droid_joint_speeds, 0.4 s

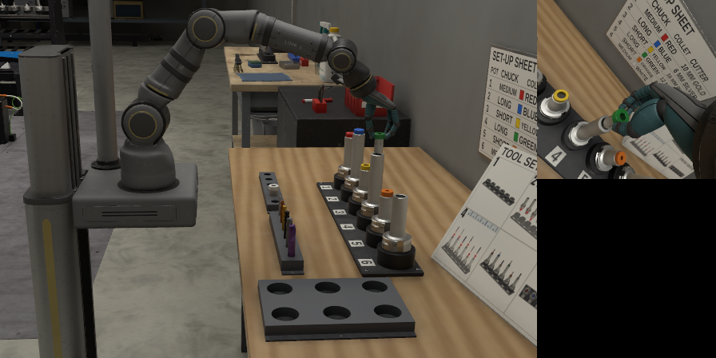R joints 4 27 -6 79 19 39 -26, 616 -45 251, 0 0 -100, 99 10 0, 21, tips 12 22 105, 20 56 106, 5 55 105. Torso joints 573. Base. Camera 211 -1543 616, 9 95 -30, 100 -9 2

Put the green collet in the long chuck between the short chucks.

[0.01, 0.01, 0.01, 0.04, 0.01, -0.05, -0.02, 0.92, 0.000, 0.000, 0.000, 0.000, 0.000, 0.000, 0.000, 0.000, 0.000, 0.000, 0.000, 0.000, 0.000]
